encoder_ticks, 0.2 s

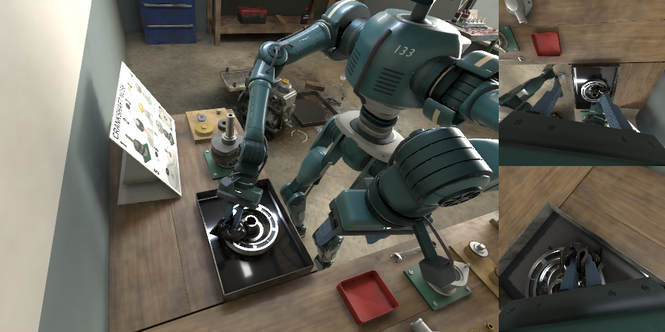R joints 82 -6 -119 50 -92 33 26, 608 103 73, 41 34 -85, 64 -77 0, 12. L joints 109 48 -103 64 -67 99 82, 535 346 334, -8 -19 -98, 91 -42 0, 76. Torso joints 455. Base. Camera 819 443 699, -42 -58 -70, -86 49 11
2982,1979,698,2616,999,2428,2340,12,3287,2595,881,2780,1280,3170,2982,76,455,0,0,2048

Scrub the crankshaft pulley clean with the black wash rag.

2955,1887,698,2535,994,2450,2362,8,3286,2594,881,2777,1281,3170,2980,76,454,0,0,2048
